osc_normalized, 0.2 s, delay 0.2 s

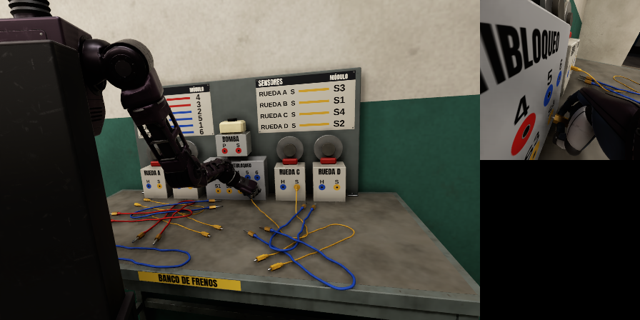R 470 -475 29, 49 -22 -84, -40 -92 0, 0, tips 11 30 89, 16 48 93, 5 38 53, -9 36 47, -18 35 42. Base. Camera -575 -319 423, 97 -11 -22, -13 -99 -7

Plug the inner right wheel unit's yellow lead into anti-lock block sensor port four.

[0.007, 0.000, 0.000, 0.000, 0.000, 0.000, 1.00, 0.000, 0.000, 0.000, -0.002, -0.003, -0.007, 0.000, 0.000, 0.000, 0.000, 0.000, 0.000, 0.000, 0.000, 0.000, 0.000, 0.000, 0.000]
